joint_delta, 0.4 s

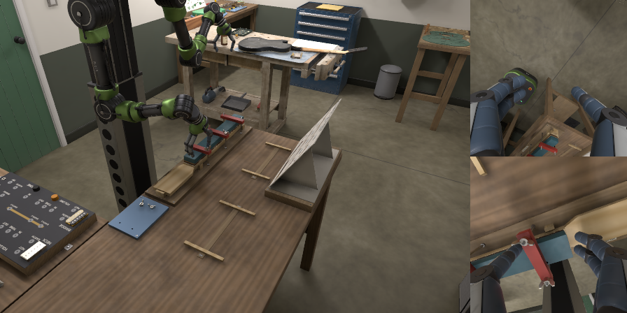R joints -10 -7 113 35 -88 120, 423 -94 982, -1 -1 -100, -25 -97 1, 82, tips 0 -51 145, 12 48 146, -12 48 147. L joints 98 19 110 39 -108 131, 78 701 1147, 0 0 -100, 87 50 0, 71, tips 0 45 145, 12 -43 146, -12 -44 146. Torso joints 782. Base. Camera 1129 -1088 1787, -39 72 -57, 88 48 2

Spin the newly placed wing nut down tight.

R506518482502499496502t500498499i500500500m500500500 L500500501500500500500t500501499i500500500m500500500 B500500500
